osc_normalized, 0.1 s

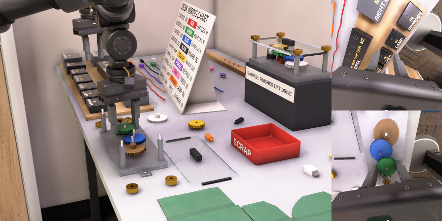R 439 -213 862, 0 0 -100, -97 -24 0, 47. L 434 192 954, 0 0 -100, -94 -33 0, 35. Base. Camera 251 -1207 1272, 27 90 -35, 95 -30 -3

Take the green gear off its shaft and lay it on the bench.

[-0.002, -0.006, 0.021, 0.000, 0.000, 0.000, 0.22, 0.000, 0.000, 0.000, 0.000, 0.000, 0.000, 0.36, 0.000, 0.000, 0.000]
